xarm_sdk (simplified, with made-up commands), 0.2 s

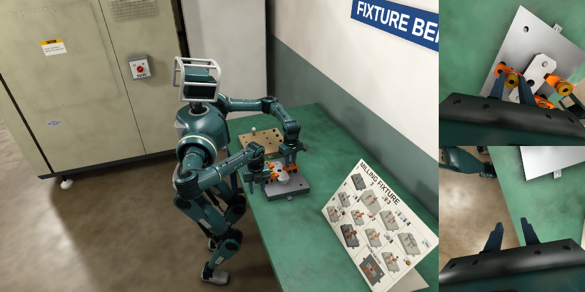R 321 -310 161, 0 0 -100, 96 28 0, 38. L 468 -48 101, 0 -1 -100, -81 -58 0, 27. Base. Camera 415 -1277 1085, -19 80 -57, 98 16 -11
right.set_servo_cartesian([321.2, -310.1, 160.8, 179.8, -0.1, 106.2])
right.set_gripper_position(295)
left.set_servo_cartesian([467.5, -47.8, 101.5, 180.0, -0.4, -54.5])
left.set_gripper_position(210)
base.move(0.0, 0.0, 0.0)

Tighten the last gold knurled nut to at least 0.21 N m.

right.set_servo_cartesian([321.5, -310.0, 160.9, 179.8, -0.1, 106.2])
left.set_servo_cartesian([468.3, -46.8, 101.5, 180.6, -0.1, -82.0])
left.set_gripper_position(2)
base.move(0.2, 0.0, 0.0)
